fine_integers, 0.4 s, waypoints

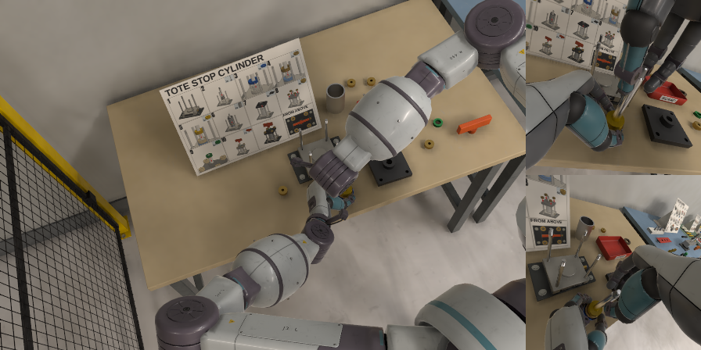R 595 62 140, 0 0 -100, 44 -90 0, 26, tips 22 35 153, 34 81 155, 9 82 155. L 597 68 35, 2 -77 -64, -100 -2 0, 21, tips 21 -28 153, 22 -85 155, 9 -56 79. Base. Camera 121 445 1350, 44 -14 -89, -52 -85 -12
59537,6210,13982,-30598,-7051,-62,2586,2169,3506,15297,3391,8109,15483,909,8155,15478,59702,6823,3536,17270,-16853,8051,2144,2089,-2848,15306,2249,-8503,15464,908,-5560,7856,0,0,0

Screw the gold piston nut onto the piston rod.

59590,6279,13943,-30590,-7277,-21,1128,2181,4065,15398,3396,7087,15492,909,7169,15484,59745,6716,3582,17266,-16857,8061,623,2287,-5212,14712,2595,-6179,14762,906,-5564,7934,25,20,4
